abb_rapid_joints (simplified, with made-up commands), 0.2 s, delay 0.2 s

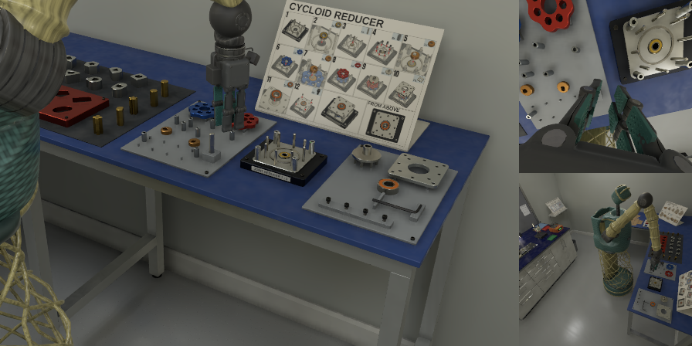R joints 143 -11 5 124 19 -19 9, 597 -129 100, 1 0 -100, -27 -96 0, 24. Torso joints 704. Base. Camera -329 -1062 722, 64 58 -50, 69 -72 5
MoveAbsJ [143.3,-11.4,4.7,123.9,18.8,-18.8,8.7], v10, fine, tool0;
g_MoveTo 23.9;
Set_torso [704.4];
Set_base [0.0,0.0,0.0];

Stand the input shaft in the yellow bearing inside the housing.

MoveAbsJ [143.1,-13.3,6.2,125.0,23.1,-17.8,13.8], v40, fine, tool0;
